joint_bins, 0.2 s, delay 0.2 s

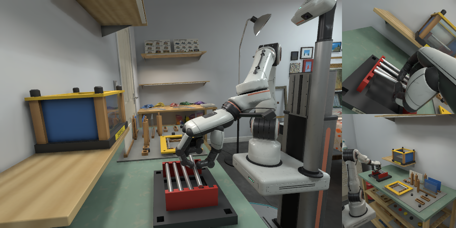R joints -51 -4 119 -74 49 75, 506 347 88, 25 2 -97, 97 4 25, 0, tips 25 53 154, 26 81 157, 9 64 89, -14 61 79, -31 59 72. Torso joints 356. Base. Camera 599 813 342, -7 -98 -18, -100 8 -5

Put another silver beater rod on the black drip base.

128 128 128 128 127 127 0 128 128 128 128 128 128 128 128 128 128 128 128 128 128 128 128 128 128 128
